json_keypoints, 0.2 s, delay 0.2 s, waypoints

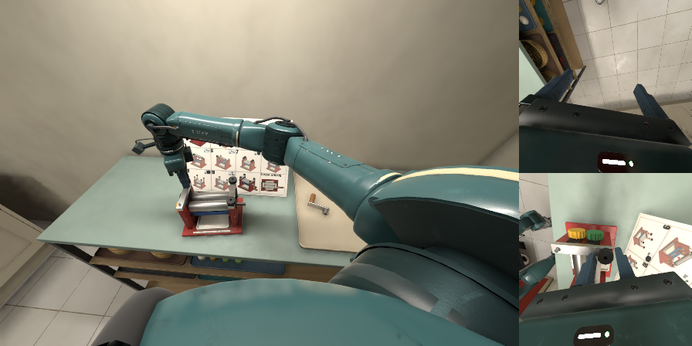R 562 -40 157, 0 0 -100, 98 -18 0, 34. L 275 419 253, 0 0 -100, -50 87 0, 110. Base. Head -31 43. Camera 100 -43 559, 62 -38 -69, -52 -86 0
{"right": {"points": [562.4, -40.1, 277.2, 535.7, -35.0, 157.3, 588.7, -44.6, 157.1]}, "left": {"points": [274.3, 419.6, 372.9, 242.1, 475.7, 252.7, 307.2, 363.2, 253.1]}, "base": [0.0, 0.0, 0.000], "head": [-0.542, 0.755]}

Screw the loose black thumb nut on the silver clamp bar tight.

{"right": {"points": [561.8, -40.5, 276.8, 535.7, -48.3, 156.8, 587.2, -32.3, 156.7]}, "left": {"points": [274.0, 419.5, 372.9, 241.9, 475.5, 252.7, 307.0, 363.0, 253.2]}}
